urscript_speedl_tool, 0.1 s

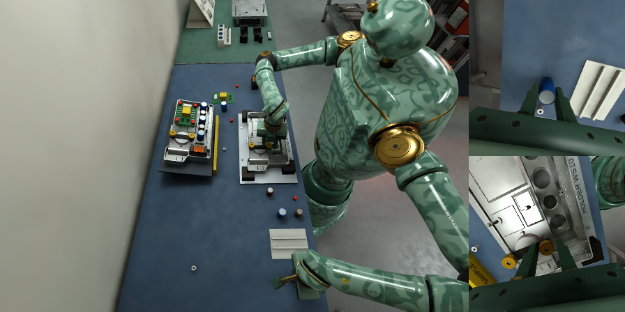R 134 735 533, 1 100 0, 99 -1 -17, 33. L 182 780 54, 0 100 -1, -1 1 100, 28. Base. Camera 819, -1 84 55, 100 1 0

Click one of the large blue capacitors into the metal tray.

speedl(in_tool([0.004, -0.006, -0.053, 0.00, 0.00, 0.00]), a=5) # right
rq_move(178) # right
speedl(in_tool([-0.003, -0.003, -0.056, 0.00, 0.00, 0.00]), a=5) # left
rq_move(213) # left
set_base([0.000, 0.000, 0.00])
